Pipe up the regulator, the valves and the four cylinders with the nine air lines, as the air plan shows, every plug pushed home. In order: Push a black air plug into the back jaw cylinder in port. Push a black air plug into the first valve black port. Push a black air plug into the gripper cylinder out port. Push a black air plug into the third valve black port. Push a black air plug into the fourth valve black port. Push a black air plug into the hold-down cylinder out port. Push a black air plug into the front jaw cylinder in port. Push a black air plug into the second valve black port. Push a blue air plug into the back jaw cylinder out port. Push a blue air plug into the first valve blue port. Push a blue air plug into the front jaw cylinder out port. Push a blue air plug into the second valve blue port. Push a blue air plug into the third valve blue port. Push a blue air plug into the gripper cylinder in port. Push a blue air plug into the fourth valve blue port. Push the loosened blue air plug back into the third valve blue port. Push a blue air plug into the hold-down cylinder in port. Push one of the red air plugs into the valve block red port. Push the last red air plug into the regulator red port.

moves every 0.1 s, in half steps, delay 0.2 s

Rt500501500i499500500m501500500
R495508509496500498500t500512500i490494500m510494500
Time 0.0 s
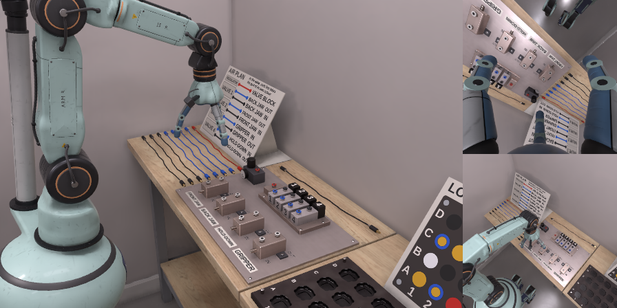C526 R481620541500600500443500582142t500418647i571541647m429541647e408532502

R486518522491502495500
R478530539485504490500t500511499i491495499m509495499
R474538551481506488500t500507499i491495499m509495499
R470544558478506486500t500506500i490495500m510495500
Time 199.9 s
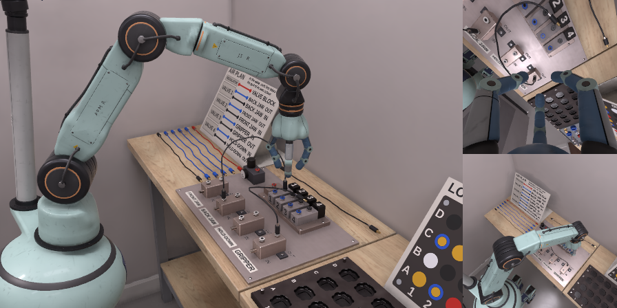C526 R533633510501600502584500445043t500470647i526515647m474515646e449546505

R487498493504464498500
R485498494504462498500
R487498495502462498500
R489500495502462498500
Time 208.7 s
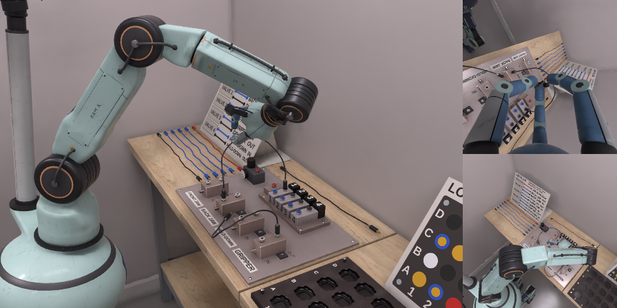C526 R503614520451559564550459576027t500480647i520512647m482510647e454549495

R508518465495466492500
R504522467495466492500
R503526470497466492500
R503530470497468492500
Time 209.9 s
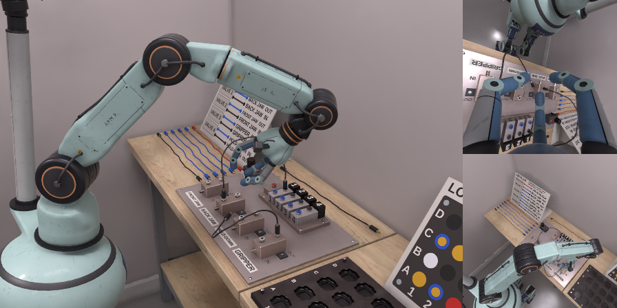C526 R504633498432572513479463590037t500473647i523513647m477513647e465558498

R491542473497466492500
R491548475497468494500
R489554477498468498500
R488560479498468502500
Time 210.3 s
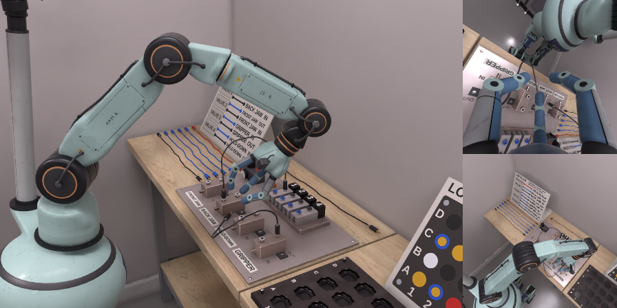C526 R502642491435576495455466583037t500473647i523513647m477513647e465558500

R486562483498472502500
R485554488498482502500
R487538493
R494522497498498500500
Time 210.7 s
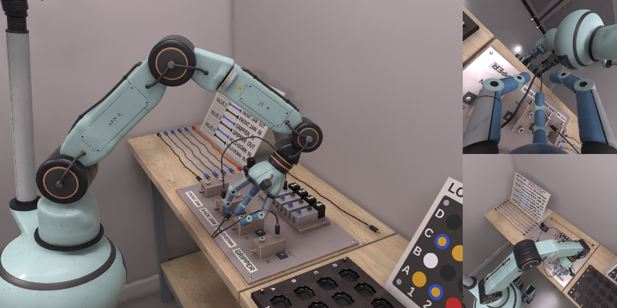C526 R499656486436574480438466571037t500473647i523513647m477513647e467561502

hold
hold
hold
hold
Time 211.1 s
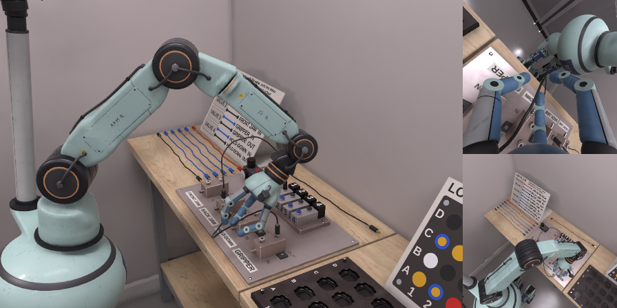C526 R498659486436574479438466571037t500473647i523513647m477513647e468562502

R500500502t500513500i489494500m512494500
R500502504
R501502506t500513499i489493499m512493499
R502502504t500505498i494496497m506496497
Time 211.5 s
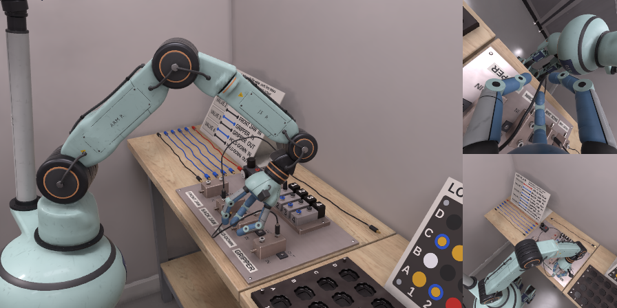C526 R498659487436574479438467571017t500484647i515509647m486509648e468562502

Rt500511494i486492492m514491491
R500500500t500502499i497498499m504498498
Rt500507497i491495495m510495495
Rt500512494i484491490m515492491
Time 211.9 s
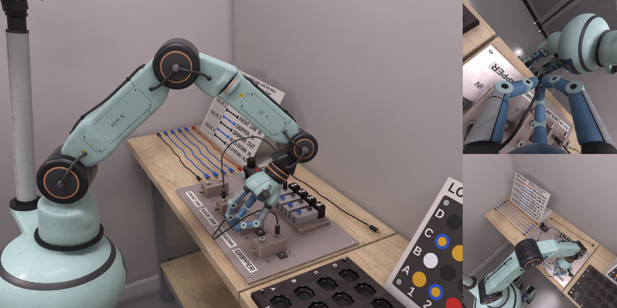C526 R499660487436574479438467571002t500490645i509505644m494503643e468562502

Rt500515491i481489486m517490487
Rt500513493i484490489m514492490
Rt500510494i487492491m512493492
Rt500509496i488493493m510494494
